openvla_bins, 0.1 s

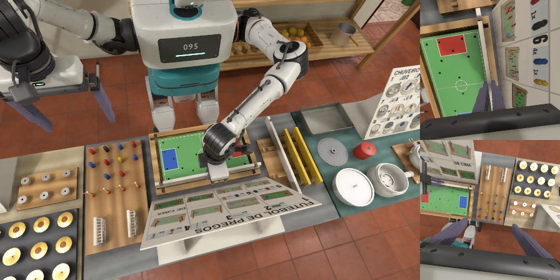R -306 -46 508, -8 46 89, -97 17 -18, 128. L 1 116 739, -8 46 88, 23 87 -43, 9. Base. Camera 747, 8 -46 -89

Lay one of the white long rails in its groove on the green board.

128 128 128 128 128 128 255 128 129 129 128 128 128 0 128 128 128
